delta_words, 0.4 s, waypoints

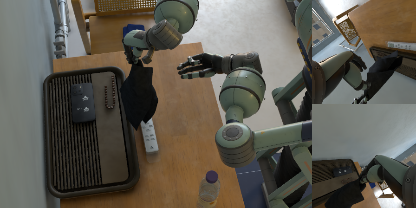R -67 1215 977, -5 100 4, -75 -7 66, 0, tips 15 42 126, 25 52 126, 7 52 126, -10 43 56. L 87 1287 981, -97 10 -23, 15 -52 -84, 39, tips 15 -20 124, 24 -74 125, 7 -74 125, -10 -40 66. Camera 1578, 0 83 56, 100 0 0

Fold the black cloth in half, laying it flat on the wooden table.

R away 1 tipaway 0t505542479i494480491m498481488r500500500 L open 1t501500499i499500501m500500500r500500500
